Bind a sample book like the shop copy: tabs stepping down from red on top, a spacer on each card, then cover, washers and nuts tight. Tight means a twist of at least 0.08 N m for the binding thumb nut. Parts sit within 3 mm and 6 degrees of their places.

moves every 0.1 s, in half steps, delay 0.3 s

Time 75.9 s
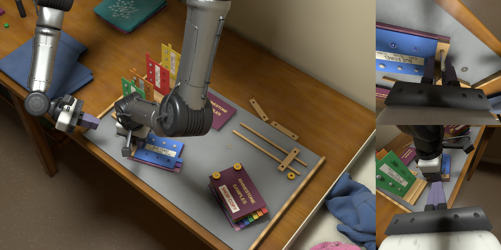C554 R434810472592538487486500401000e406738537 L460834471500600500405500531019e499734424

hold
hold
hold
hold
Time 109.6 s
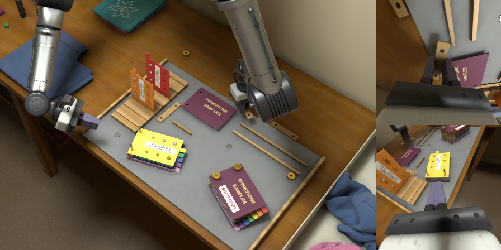C554 R434810472592538487486500401000e406738537 L544829502500600499407499463020e551735439

L370474450500540500500e408490447
L370476453500538500500e403486453
L370480453500538500500
L370482453500538500500
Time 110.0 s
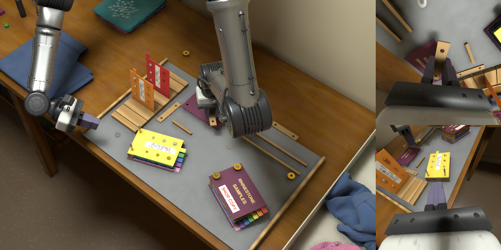C554 R434810472592538487486500401000e406738537 L516823491499600499400499491019e534733426

L369484454500538500500
L372484454500530500500
L375488456500520500500e407468481
L398498461500510500500
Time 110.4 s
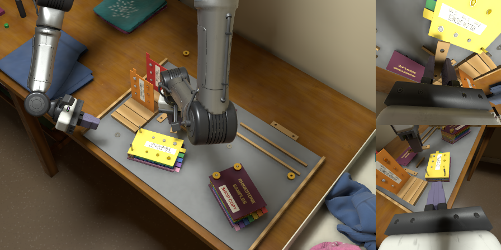C554 R434810472592538487486500401000e406738537 L488818481499600500402499519019e513730417

L422508471
L456518484
L481520493
L498514499
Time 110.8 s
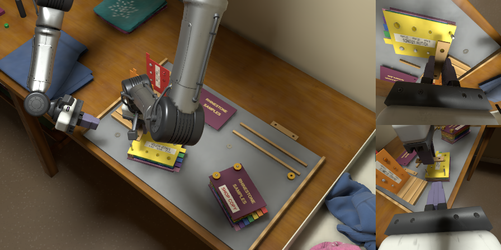C554 R434810472592538487486500401000e406738537 L464817472500600500405500532019e495724413

L502506501
hold
hold
hold
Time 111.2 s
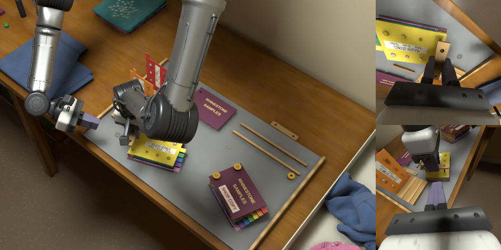C554 R434810472592538487486500401000e406738537 L460820471499600500405499531019e491724415

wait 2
L500502500
L497506501
L497512501
L500514500
L501516498
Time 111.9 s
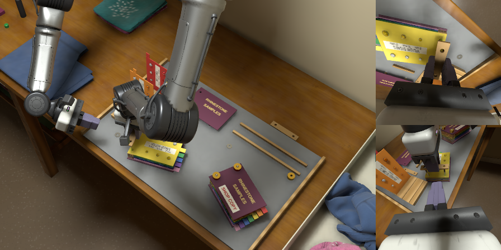C554 R434810472592538487486500401000e406738537 L460821471499600500405499531019e491724415

L500514500
L499510502
hold
hold
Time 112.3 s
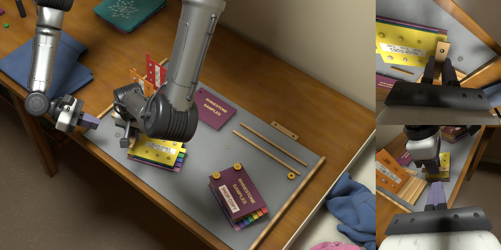C554 R434810472592538487486500401000e406738537 L460824471499600500405499531019e491726416

hold
L500516500
L500530500
L502534501
L501526498
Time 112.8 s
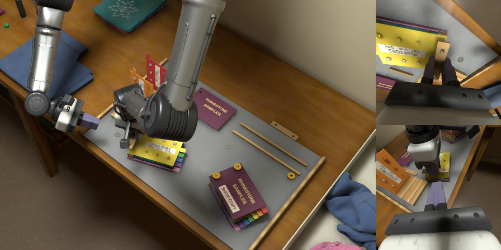C554 R434810472592538487486500401000e406738537 L460824471499600500405499531019e491726417

L501514498
hold
L500500500
hold
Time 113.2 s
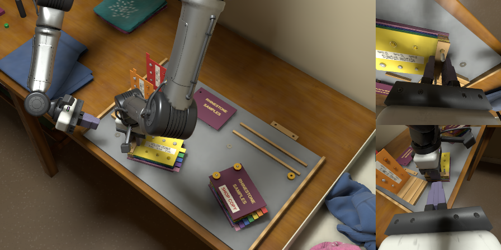C554 R434810472592538487486500401000e406738537 L460831471499600500405499531019e491729420

L500500500500502500515
L500500500500502500510
L500500500500500500500
hold
hold
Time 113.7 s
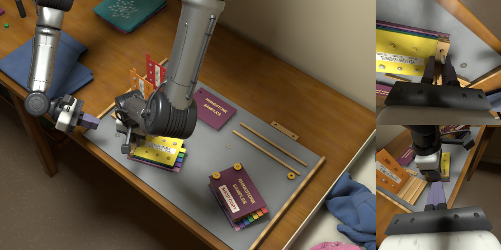C554 R434810472592538487486500401000e406738537 L460831471499600500405499532019e491729421

hold
hold
hold
L498484499
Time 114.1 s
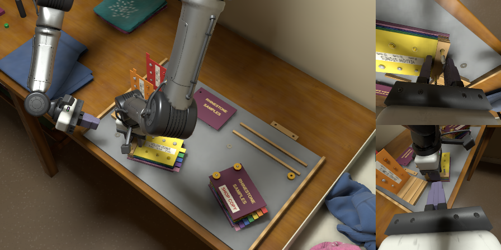C554 R434810472592538487486500401000e406738537 L460831471499600500405499532029e491729421

L498462499500498500500
L500432500498486499500
L505412503496470500500
L514406515495454501500e531484470
L526412527495440501495e539498485
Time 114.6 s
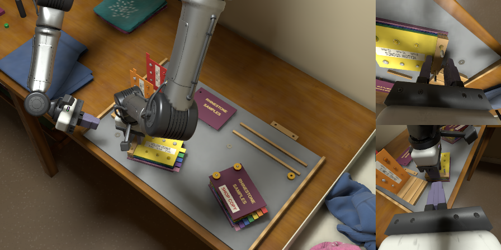C554 R434810472592538487486500401000e406738537 L460826471499600500405500530029e491727419

L529430547493434500500
L525448565493434500500
L513458586492434502500
L503460594492434502500
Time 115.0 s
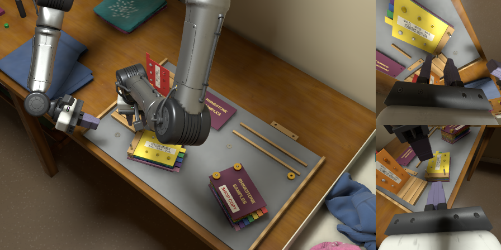C554 R434810472592538487486500401000e406738537 L464807475500600496400499495028e498724413

L494462598493434500500
L491464596493438500500
L487468587493450500500
L486474573495464501500
